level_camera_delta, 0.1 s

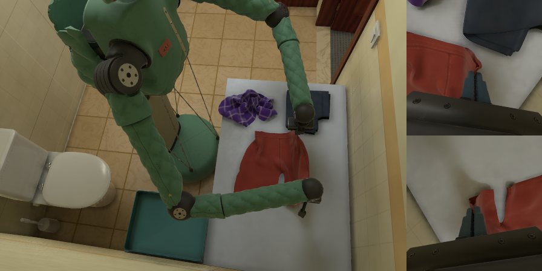R 282 1393 256, 3 100 0, -99 3 15, 3. L 306 1432 594, 4 100 -1, 99 -4 -9, 4. Base. Camera 1547, -10 92 38, 99 11 0

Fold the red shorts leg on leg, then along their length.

R468490505499500494502 L478492503500501494496 B500500500
